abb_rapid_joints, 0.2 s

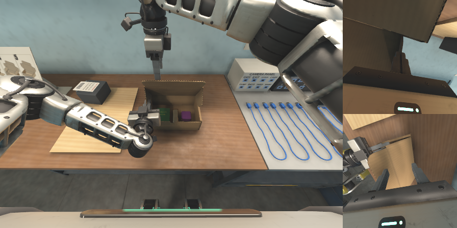R joints 98 -2 -85 58 -86 98 -27, 502 45 260, 0 0 -100, 100 -4 0, 62. L joints 76 26 -125 119 -18 -102 124, 465 101 128, 99 4 -16, -5 100 -5, 2. Torso joints 450. Base. Head 0 52. Camera 115 0 496, 62 0 -79, 0 -100 0
T_ROB_R: MoveAbsJ [98.0,-1.5,-85.2,58.5,-85.7,97.7,-27.0], vmax, fine, tool0;
T_ROB_R: g_MoveTo 62.1;
T_ROB_L: MoveAbsJ [75.8,25.9,-125.3,119.2,-17.7,-101.7,123.5], vmax, fine, tool0;
T_ROB_L: g_MoveTo 2.1;
Set_torso [450.4];
Set_base [0.0,0.0,0.0];
Set_head [-0.1,51.9];

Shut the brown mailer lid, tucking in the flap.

T_ROB_R: MoveAbsJ [97.9,-4.6,-85.4,54.9,-85.7,97.7,-28.3], vmax, fine, tool0;
T_ROB_L: MoveAbsJ [75.8,25.9,-125.2,119.2,-17.3,-101.7,123.4], vmax, fine, tool0;
T_ROB_L: g_MoveTo 0.3;
